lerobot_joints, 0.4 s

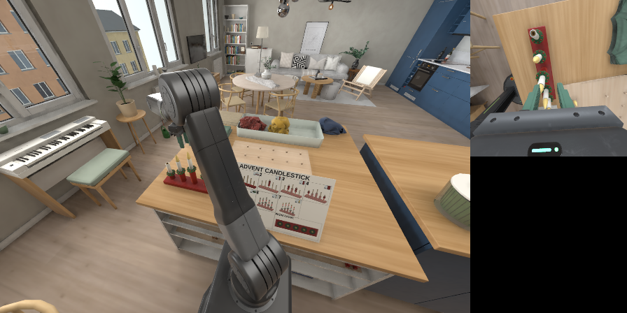R joints -52 42 59 0 79 147, 475 434 296, 0 0 -100, 100 -8 0, 34. Torso joints 544. Base. Head 15 40. Camera -87 24 755, 74 19 -65, 25 -97 0
{"j1.pos": -52.5, "j2.pos": 41.9, "j3.pos": 59.0, "j4.pos": 0.1, "j5.pos": 78.9, "j6.pos": 147.0, "grip.pos": 31, "t1.pos": 543.7, "forward.pos": 0.0, "left.pos": 0.0, "turn_left.pos": 0.0, "pan.pos": 14.7, "tilt.pos": 40.1}

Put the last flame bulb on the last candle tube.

{"j1.pos": -46.4, "j2.pos": 40.0, "j3.pos": 64.7, "j4.pos": 0.2, "j5.pos": 75.1, "j6.pos": 123.3, "grip.pos": 31, "t1.pos": 543.7, "forward.pos": -0.1, "left.pos": 0.0, "turn_left.pos": 0.0, "pan.pos": 14.5, "tilt.pos": 40.1}
